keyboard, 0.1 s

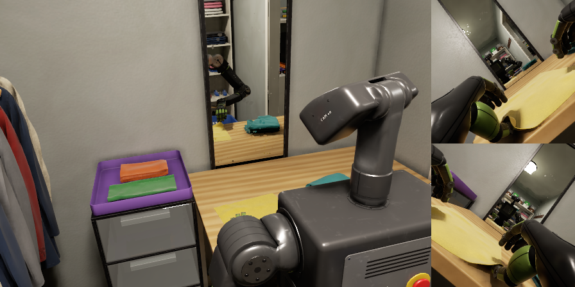R 246 743 984, -34 69 64, -33 -72 61, 36, tips 15 21 124, 21 72 125, 4 72 125, -12 73 122, -27 75 109. L 66 744 940, 2 69 72, -2 72 -69, 36, tips 16 -21 125, 21 -72 125, 4 -72 125, -13 -72 122, -27 -74 110. Base. Camera 1580, -2 40 92, 100 6 0

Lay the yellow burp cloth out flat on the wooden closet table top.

R> d1 r1 s2 z5 L> a2 r1 s3 z4
